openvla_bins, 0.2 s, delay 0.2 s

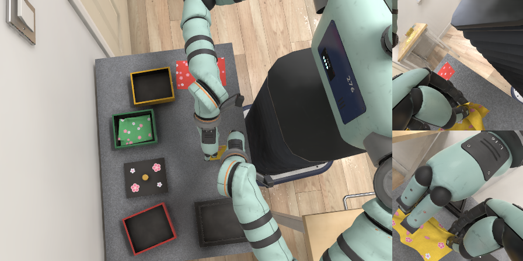R 40 47 817, 2 21 98, -3 98 -21, 0, tips 13 37 102, 18 47 104, 3 46 104. L 105 45 816, 2 21 98, -3 98 -21, 0, tips 13 -36 103, 18 -47 105, 4 -47 104. Base. Camera 918, -2 -21 -98

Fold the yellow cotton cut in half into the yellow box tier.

119 122 129 128 128 126 0 128 128 128 128 128 128 128 128 128 119 123 128 128 129 127 0 128 128 128 128 128 128 128 128 128 128 128 128
